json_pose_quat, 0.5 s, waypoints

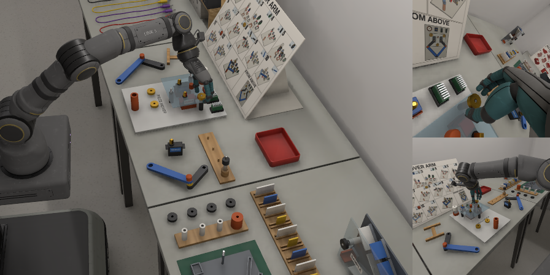R 582 66 69, 1 0 -100, 46 -89 1, 36, tips 13 15 104, 18 64 106, 3 64 105. Camera 353 -1159 1134, 14 69 -71, 99 -16 4
{"arm": {"position": [0.582, 0.066, 0.069], "rotation": [0.002, 0.972, 0.236, 0.003], "gripper": 0.036, "thumb": [0.013, 0.015, 0.104], "index": [0.018, 0.064, 0.106], "middle": [0.003, 0.064, 0.105]}}

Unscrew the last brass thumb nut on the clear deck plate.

{"arm": {"position": [0.582, 0.067, 0.065], "rotation": [0.002, 0.972, 0.237, 0.003], "gripper": 0.027, "thumb": [0.013, 0.020, 0.104], "index": [0.018, 0.058, 0.106], "middle": [0.004, 0.060, 0.105]}}
